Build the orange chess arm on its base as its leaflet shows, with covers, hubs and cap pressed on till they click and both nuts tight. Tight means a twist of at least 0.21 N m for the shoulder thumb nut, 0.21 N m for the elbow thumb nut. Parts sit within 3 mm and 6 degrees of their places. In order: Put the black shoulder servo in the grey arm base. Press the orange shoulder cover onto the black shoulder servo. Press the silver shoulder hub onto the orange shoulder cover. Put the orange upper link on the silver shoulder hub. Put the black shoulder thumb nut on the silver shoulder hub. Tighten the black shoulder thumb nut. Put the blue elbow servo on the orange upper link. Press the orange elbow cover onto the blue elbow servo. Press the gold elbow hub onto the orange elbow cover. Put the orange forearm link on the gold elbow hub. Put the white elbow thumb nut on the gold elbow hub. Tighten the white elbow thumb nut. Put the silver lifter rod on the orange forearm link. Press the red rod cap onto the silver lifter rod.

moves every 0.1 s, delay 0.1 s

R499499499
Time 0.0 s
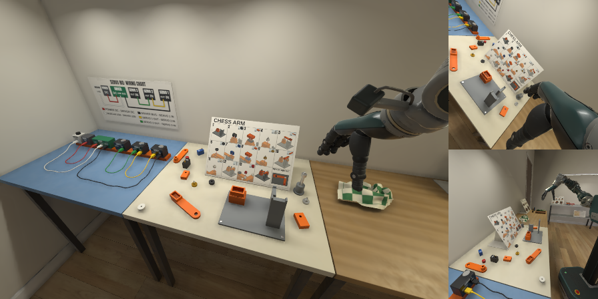C533 R562554322500600499494501600096t515488623i521606624m504606625r487607622l472604602e617518235 E497533

hold
Ri501500500r500489501l500498501
Ri502500500m501500500r500458494l502476507
Ri502500500m502500500r502437467l506446496
Rm502500500r503451448l507440468
Rl505463455
Rl501490466
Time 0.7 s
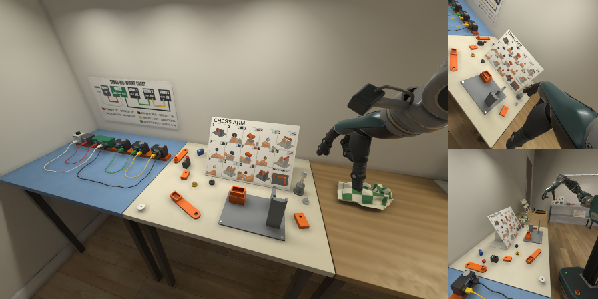C533 R562554322500600499494501600096t515488623i523605624m506606625r489542589l477548596e617518235 E497533

hold
Rr500500498l500502495
Rr500501496l501501497 B501502500
B504507498
Rr500500498 B508515496
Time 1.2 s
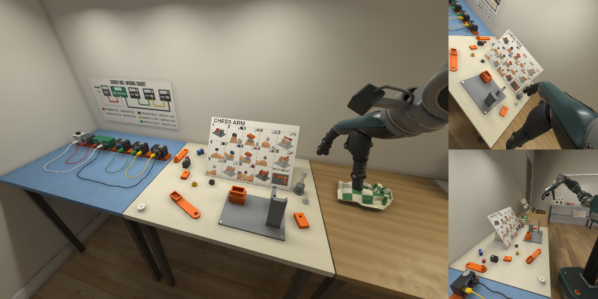C533 R562554322500600499494501600096t515488623i523606624m506606625r490540568l479539561e616518235 E497533

Rr500500499 B512523495
R496500500 B516530494
B520537492
B524543489
B527548488
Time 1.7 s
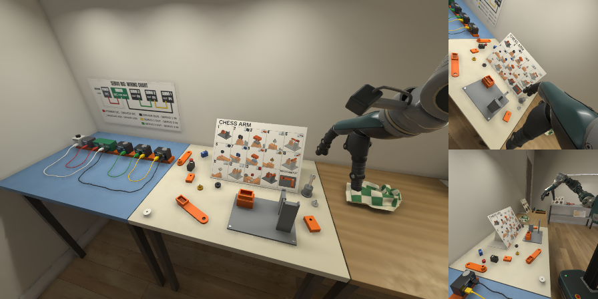C533 R562554322500600499494501600096t515488623i523606624m506606625r490540566l479539560e616518235 E497533

B529552488
B531556487
B533560486
B535562485
B535564485
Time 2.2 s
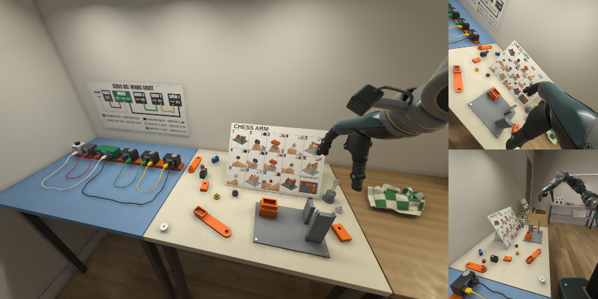C533 R562554322500600499494501600096t515488623i523606624m506606625r490540566l479539560e616518235 E497533

B535564485
B535564485
B535562486
B533560486
B531557487
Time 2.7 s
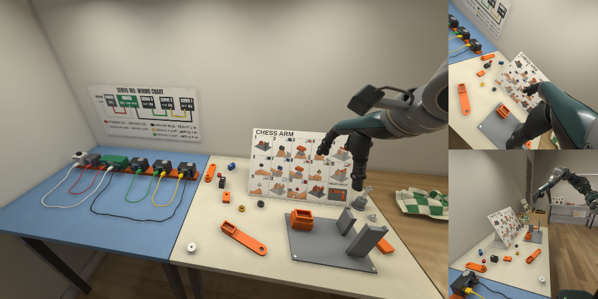C533 R562554322500600499494501600096t515488623i523606624m506606625r490540566l479539560e614519236 E497533

B529553487
B527548488
B524543490
B521537492
B517531493
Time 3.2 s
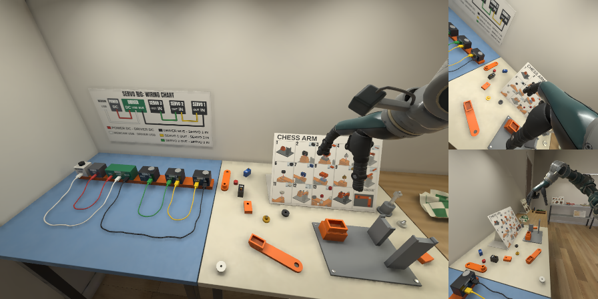C533 R563554322500600499494501600096t515488623i523606624m506606625r490540566l479539560e617519234 E497533

B513523494
B508516496
B504508498
hold
hold
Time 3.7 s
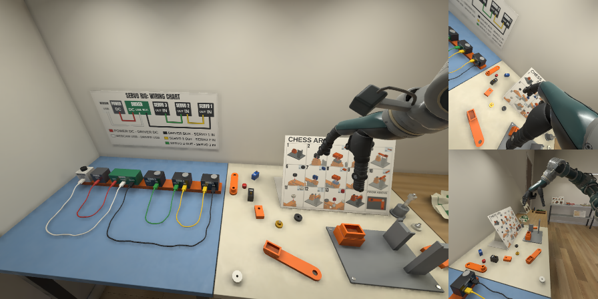C533 R563554321500600499494501600096t515488623i523606624m506606625r490540566l479539560e618519234 E497533

hold
hold
hold
E492500
E468500
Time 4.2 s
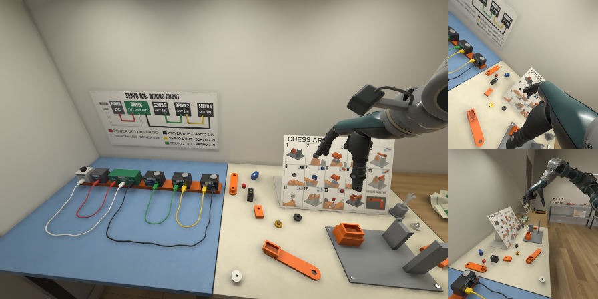C533 R562554322500600499494501600096t515488623i523606624m506606625r490540566l479539560e617518235 E497533

E434500
E402500
E382500
E381500
E399500
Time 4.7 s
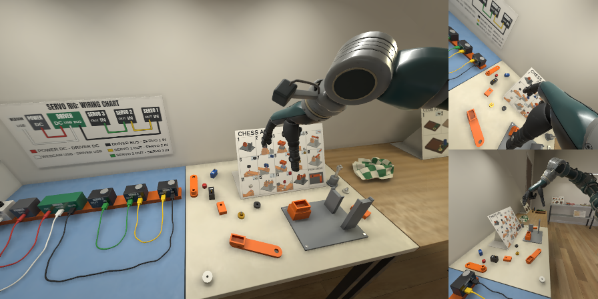C533 R527554337500600499461501592096t515488623i523606624m506606625r490540566l479539560e607518273 E477533

E432500
hold
hold
hold
hold
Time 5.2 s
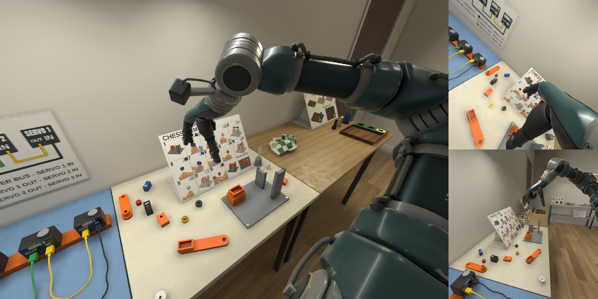C533 R486554338500600500430501572096t515488623i523606624m506606625r490540566l479539560e584518308 E456533

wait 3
R500499499
R502499501499502501500
R504499505497504503500
R507499509496506505500
R509499513494508507500
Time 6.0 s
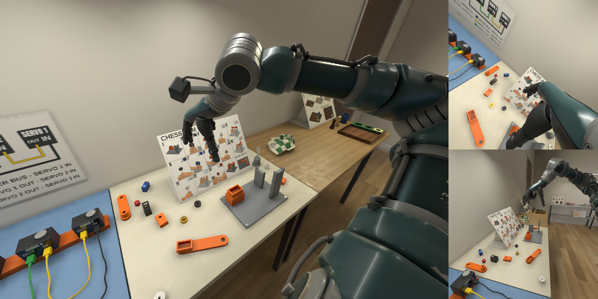C533 R486554340499600498432501573096t515488623i523606624m506606625r490540566l479539560e584520309 E456533

R510499517492510508500e509521503
R511501520491512509500e509523503
R512504522489513510500e509529505
R513507523486514511500
R511511525484515511500
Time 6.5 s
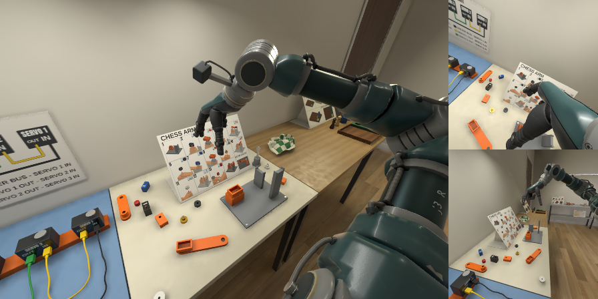C533 R491554349481597484447504585096t515488623i523606624m506606625r490540566l479539560e588531311 E456533

R507516526482515512500
R503521525481514512500e496544515
R496524524479513511500e489545518
R488527521477511509500e482543522
R479531518476510508500e476539522
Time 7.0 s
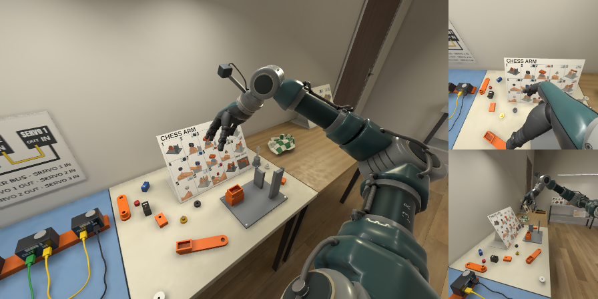C533 R493563362455580462467525591096t515488623i523606624m506606625r490540566l479539560e587553318 E456533

R469531515476508506500e470535522
R460531510476506504500e460532525
R450529504477504501500e454524525
R443526498479502498500e447517525
R437519492481501494500e441508524
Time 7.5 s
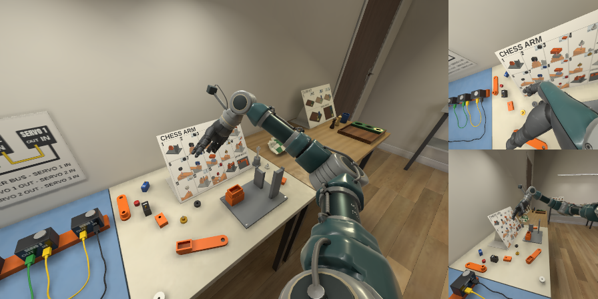C533 R475578368442553438475561575096t515488623i523606624m506606625r490540566l479539560e568571330 E456533

R434515487483500491500e437501521
R432508482487500488500e436490517
R434504478491500485500e434481513
R438499475495501482500e432475508
R445499474499502480500e436470502
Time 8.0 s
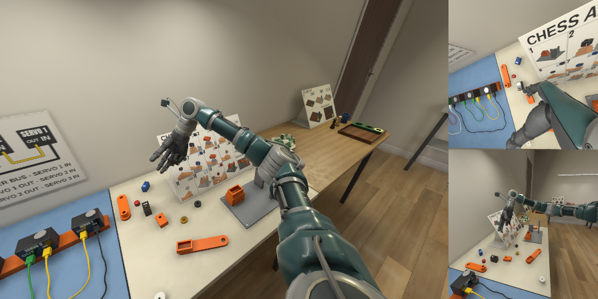C533 R438585360451543424491584554096t515488623i523606624m506606625r490540566l479539560e528566340 E456533

R454500475503504478500e441466497
R465501479506506477500
R475504483509508476500e453466488
R483506488511509476500e458466485
R491504493514511477500e463469484
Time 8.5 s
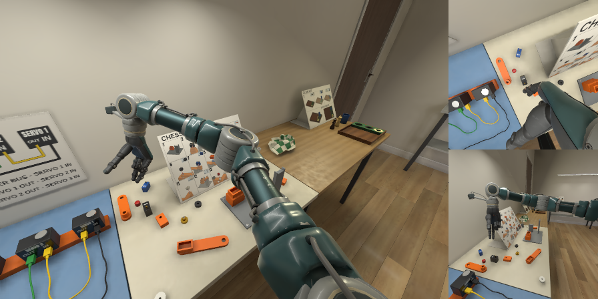C533 R420587350465563431526577558096t515488623i523606624m506606625r490540566l479539560e506552338 E456533

R496502497516511479500e468474483
R500499500517512481500e470477483
R502496503517512482500e472481481
R503492505517512485500e475482482
R504488506517511487500e479483482
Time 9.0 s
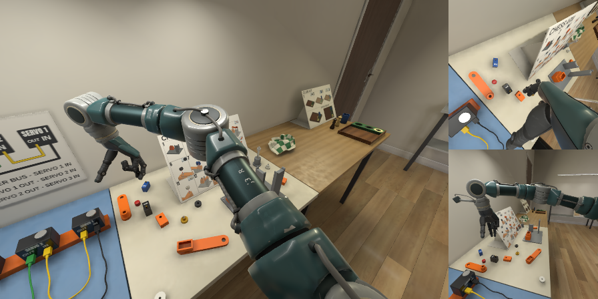C533 R418589351483589458563543565096t515488623i523606624m506606625r490540566l479539560e490538329 E456533

R505485506517510489500e482485483
R504485506516509491500e484488484
R504485505514508493500e486489486
R503485504512507494500e488492487
R503487503510506496500e490494490
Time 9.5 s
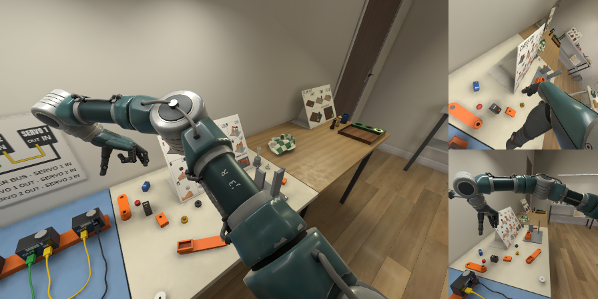C533 R421582356495599487580511559096t515488623i523606624m506606625r490540566l479539560e482529321 E456533

R502490502508504497500
R502493500505503498500
R501496499503501499500
hold
hold
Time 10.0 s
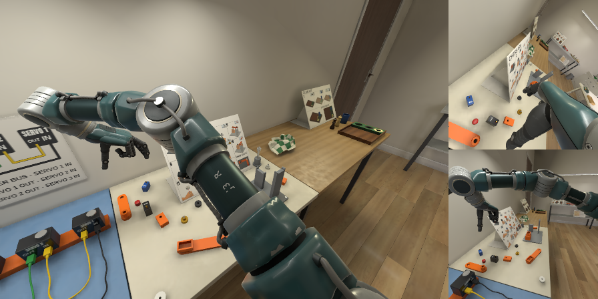C533 R422578358500600500584500554096t515488623i523606624m506606625r490540566l479539560e479527318 E456533

hold
hold
R501499497
hold
R501499497
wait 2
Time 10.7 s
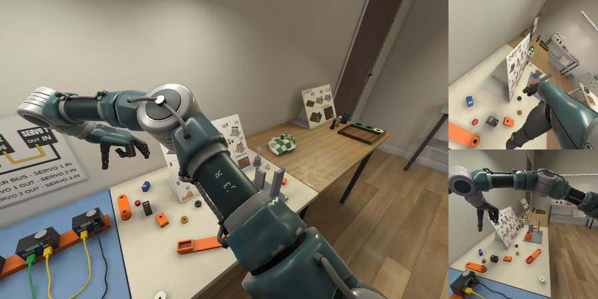C533 R422578358500600500584500555096t515488623i523606624m506606625r490540566l479539560e480527318 E456533

hold
R500507498t500505501i500492501m500495500
R500517498t500510501i500486501m500489500
R501530499t500511501i500486500m500488500
R501540499t500513500i501489500m500488500e497518506
R500549498t500512500i501488500m500488500e495522505
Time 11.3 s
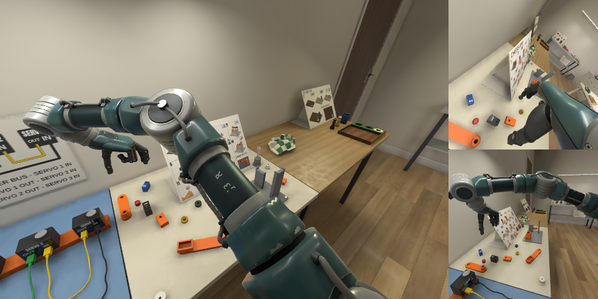C533 R422584358500600500584500555082t515497624i523592625m506596625r490540566l479539560e480530320 E456533

R500554498t500512500i500489500m500488500e494526505
R500557498500500500500t500506500i500495500m500489500
R501556499t500504500i500497500m500495500
R500551498t500503500i500499500m500497500
R500543498t500504500
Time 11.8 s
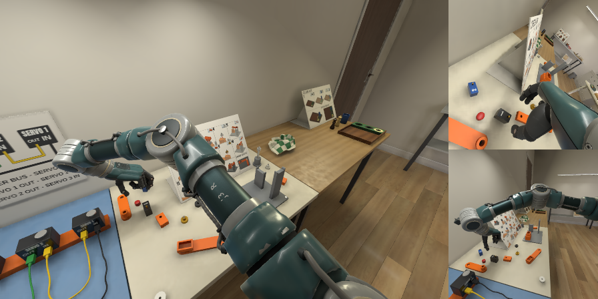C533 R423613358501600500584500554053t515511624i524579625m506579625r490540566l479539560e478543322 E456533

R500531498i500498500m500497500r500500499l500500499
R501520499t500510499i499494500m500494499r500500497l500500498
R501509499t500501500i499500500m501500500r499500500l500499500
Ri500502500m500502500r500500501l500500501
Rl500500501
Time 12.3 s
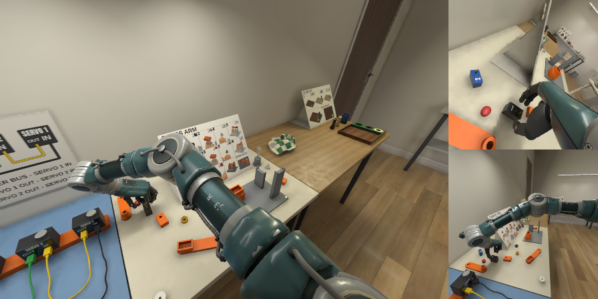C533 R423628358500600500584500554043t515518624i523576625m506576625r490540565l479539559e476553322 E456533

hold
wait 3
R501505501500501500500t500506500i500495500m500495500
R503511503499502500500
R503515503i500495500m500495500
R502514502t500504500i500495500m500495500
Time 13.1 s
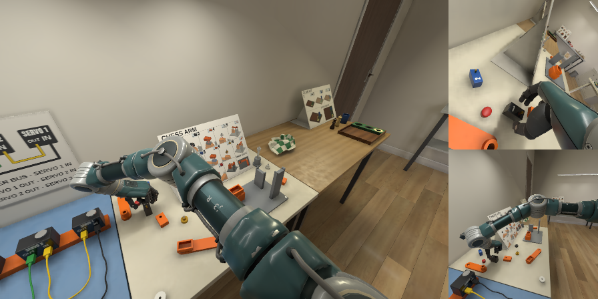C533 R423631359500600499585500553038t515521624i524573625m506573625r490540566l479539560e476556322 E456533

R501510500t500504500i500495500m500495500
R501506499t500504500i500495500m500495500
Rt500504500i500495500m500495500
Rt500504500i500495500m500495500
Rt500504500i500495500m500495500
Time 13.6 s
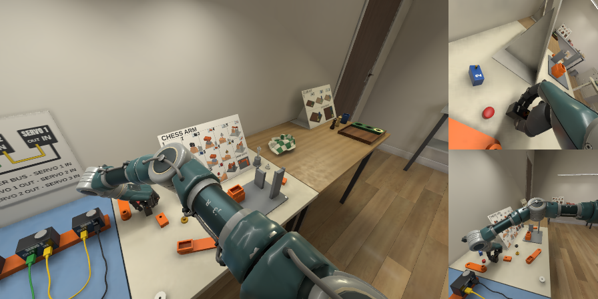C533 R424636360500600499585500553026t515525624i524567625m506567625r490540566l479539560e476558322 E456533

Rt499500500i500495500m500495500
Rt500508498i500497499m500497499r500500499l500500499
R500500498t501518495i499494498m500494497r500500497l500500497
Rt503526491i498491496m500492495l501500497
Rt502523492m500490495r500500497
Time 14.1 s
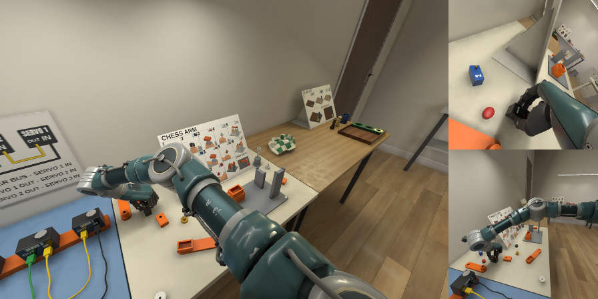C533 R424636360500600499585500553021t515527624i524563625m506563625r490540565l479539559e476558322 E456533

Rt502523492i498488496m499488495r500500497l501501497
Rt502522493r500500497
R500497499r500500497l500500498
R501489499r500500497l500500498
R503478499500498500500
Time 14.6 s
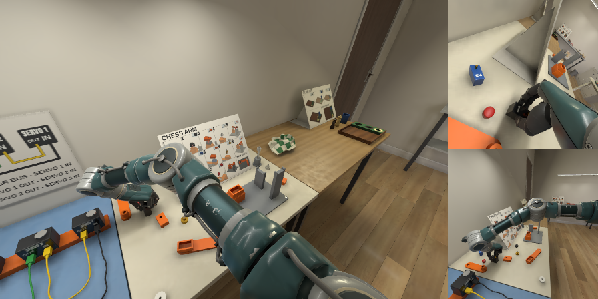C533 R424635360500600499585500553019t515529624i523563625m506563625r491540560l479540554e475558322 E456533

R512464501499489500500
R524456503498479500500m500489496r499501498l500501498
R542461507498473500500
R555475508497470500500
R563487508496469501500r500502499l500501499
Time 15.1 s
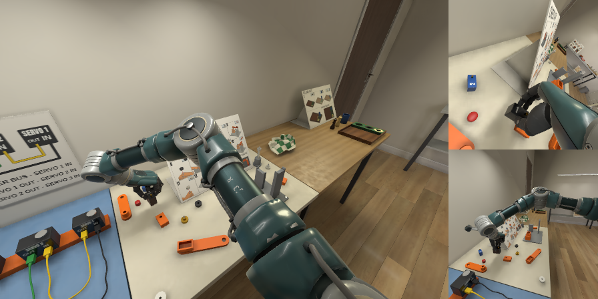C533 R436617363500600497564502576019t515529624i523563625m506563625r490541557l478541551e502539335 E456533

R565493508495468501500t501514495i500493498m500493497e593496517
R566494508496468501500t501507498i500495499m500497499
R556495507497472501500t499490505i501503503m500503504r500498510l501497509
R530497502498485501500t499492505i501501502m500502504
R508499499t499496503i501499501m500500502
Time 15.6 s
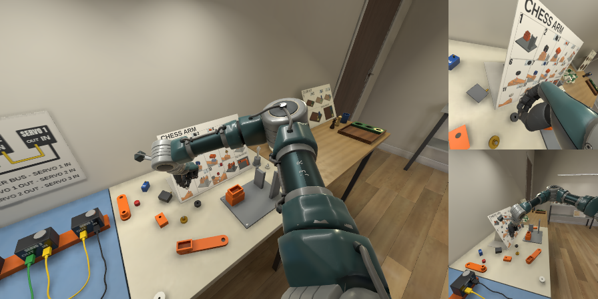C533 R465614367501600491519508598000t516544621i523555624m506554623r490541558l479540553e539539338 E456533

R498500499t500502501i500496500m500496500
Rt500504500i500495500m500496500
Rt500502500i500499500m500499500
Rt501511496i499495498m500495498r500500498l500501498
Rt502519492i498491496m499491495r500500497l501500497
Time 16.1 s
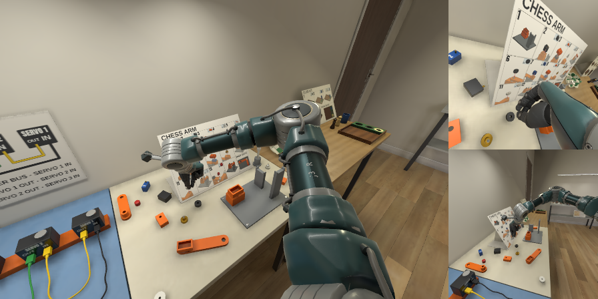C533 R468614367501600490516509598000t515541624i524553625m506552625r490540566l479539560e543539338 E456533

Rt502522491i497489496m499490495r500500497l501500497
Rt501512495i498494498m500495497r500500497l501501497
Rt500503499i499498499m501499499r500500497l501500497
Rt499500500i500499500m500500501r500500497l500500498
Rt499499500i500502501m499500500
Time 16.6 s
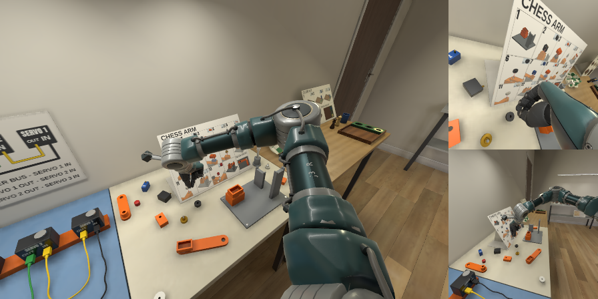C533 R467614367501600490516509598000t515544623i524552625m506551624r490540561l480539555e543539338 E456533

Rt499488502i501514503m498494492
Rt499474504i498533503m499487475r500500502l500500501
Rt497455501i494542499m501491460r500501503l500500502
Rt500456497i493535496m501499464r500500504
Ri495522495r500499503l500500502
